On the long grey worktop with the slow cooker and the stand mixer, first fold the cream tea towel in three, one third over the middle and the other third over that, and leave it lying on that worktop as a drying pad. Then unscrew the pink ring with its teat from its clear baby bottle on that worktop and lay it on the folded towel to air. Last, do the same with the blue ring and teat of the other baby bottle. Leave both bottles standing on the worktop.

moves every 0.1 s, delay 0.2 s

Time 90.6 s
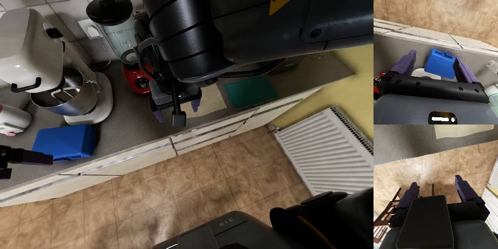C568 R495583290500600500594500534094e566487256 L395589252500600500406500466094e392508177

hold
hold
hold
hold
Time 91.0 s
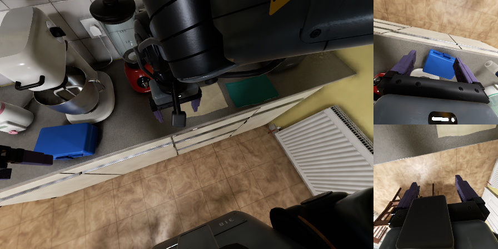C568 R495583290500600500594500534094e566487256 L395589252500600500406500466094e392508177

hold
R500498500 L500498500
R500493500e500493500 L500493500e500493500
R500486500e500485500 L500486500e499486500
R500480500e500480500 L500480500e500480500
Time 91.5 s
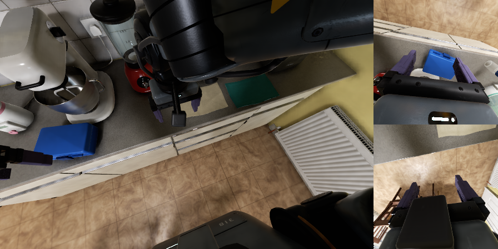C568 R495582290500600500594500534094e566487256 L395589252500600500406500466094e392508177

R500476500e501479498 L500476500e502478500
R500475500e501479498 L500475500e502478500
R500478500e500480499 L500478500e501479500
R500480500e500480500 L500480500e500480500
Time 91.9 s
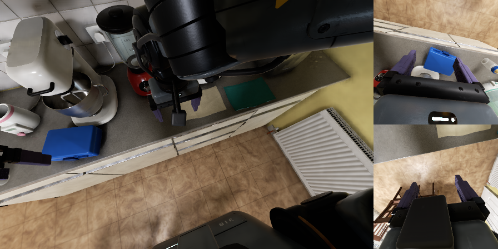C568 R495581290500600500594500534094e566486255 L395587252500600500406500466094e393507177

R500480500e500480500 L500480500e500480500
R500480500e500480500 L500481500e500480500
R500481500e500480501 L500481500e500480500
R500481500e499480501 L500481500e499481500
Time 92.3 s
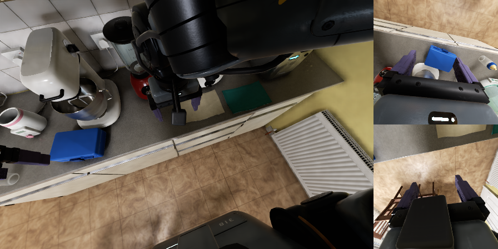C568 R495581290500600500594500534094e566486255 L395587252500600500406500466094e393507177

R500484500e499481502 L500484500e498482501
R500491500e498486503 L500491500e497487501
R500498500
hold
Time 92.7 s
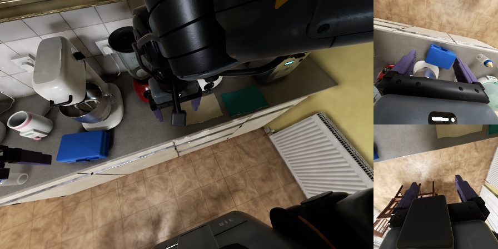C568 R495582290500600500594500534094e566487256 L395589252500600500406500466094e392508177

L500500500
hold
hold
R499509503500522500460e504511526 L507510503506521497486
R499518505500544499460e506524549 L514521506512541494500
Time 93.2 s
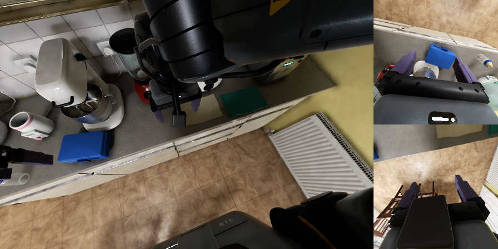C568 R495583290500600500594500534094e566487256 L395589252500600500406500466094e392508177

R500520506500551499460e502525544 L517526507515547494500
R500520506501551499500 L518526508517548496500
R500520506501551499460 L520526508519547498500
R500520506501551499460 L521526508521545500500
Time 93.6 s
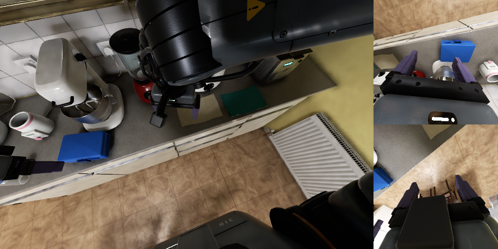C568 R495590293501600500596499471084e567496274 L401598254512598515403508525080e383521168

R499520506501551499464 L522526509524544502500
R499520505501551499500 L522525509526542503500
R500519504502548499500e495515515 L523524509525537504500e493539483
R501518504502546499500e495513512 L522523508524532505500e502509487
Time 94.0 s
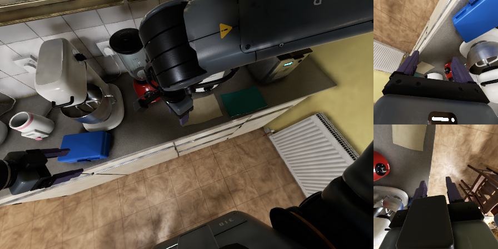C568 R495599295503600500547498412035e564504283 L410610258528590534442488581080e375544160

R500519504502547499500 L521523507526529507500e504499489
R500520505502549499500 L522523507528528507500
R501520504502550499500 L523523507529526508500
R500520504503551499500 L524523506529523509500
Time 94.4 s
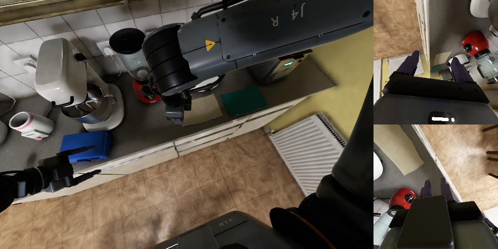C568 R495608297504600500476501403026e562511290 L420621262541576550489450586080e376547156

R500520505503552499500e496518513 L525523505529519510500
R501520505503551500500e497518511 L525522504529516511500
R501520506503551500500e497516509 L526521503528514512500
R500520508503551499500e496516509 L528520502527512513500
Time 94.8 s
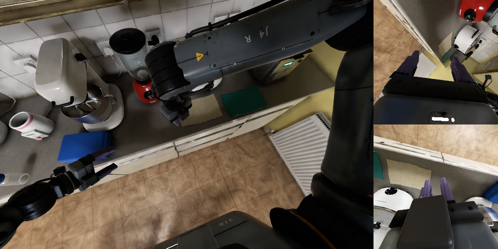C568 R495617299505600500414505449026e561520296 L432631265551558564523419555080e374556158

R499519512502551499500e496519511 L529518501527509515500
R498520515502551500500e497521511 L530516500526507516500
R498520517502551500500 L531513500525506518500
R498520517502552499500 L530510501525504520500
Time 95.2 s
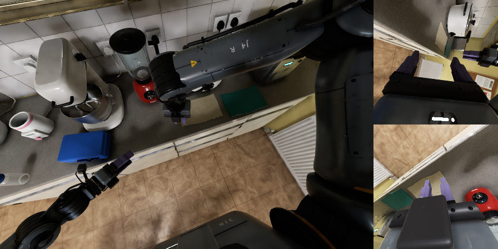C568 R495626304506600499403506525026e559528300 L445639266552540575548413513080e373574160

R498519517502552499500 L529507504525503522500
R499519516502551499500e499522508 L527506507524502525500
R499519517502551499500e499519506 L526509511523501527500
R499519518503551499500e498518505 L525516512522500529500
